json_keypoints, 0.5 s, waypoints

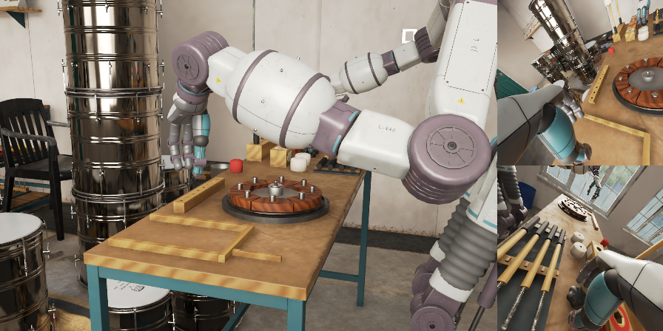R 529 -584 43, 0 0 -100, 28 96 0, 60, tips 21 17 153, 33 97 155, 9 97 154. L 571 386 165, 0 0 -100, -76 64 0, 57, tips 21 -19 153, 34 -96 155, 9 -97 155. Camera 103 1283 390, 34 -91 -22, -94 -35 1
{"right": {"points": [529.1, -584.6, 162.9, 518.1, -622.8, 42.8, 540.6, -545.8, 43.1], "thumb": [21.4, 16.7, 153.1], "index": [33.4, 97.3, 154.7], "middle": [8.8, 97.4, 154.3]}, "left": {"points": [571.0, 385.7, 284.9, 542.0, 410.6, 164.9, 600.5, 361.2, 164.9], "thumb": [21.4, -19.4, 153.1], "index": [33.7, -96.2, 154.7], "middle": [9.0, -96.6, 154.6]}}

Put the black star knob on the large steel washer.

{"right": {"points": [530.9, -583.7, 148.9, 520.4, -620.8, 28.9, 542.1, -546.4, 29.0], "thumb": [21.4, 18.6, 153.1], "index": [33.4, 96.6, 154.6], "middle": [8.8, 97.0, 154.3]}, "left": {"points": [570.6, 384.7, 284.7, 541.0, 409.6, 164.9, 599.5, 360.3, 164.6], "thumb": [21.3, -18.7, 153.1], "index": [33.7, -96.1, 154.7], "middle": [8.9, -96.7, 154.6]}}
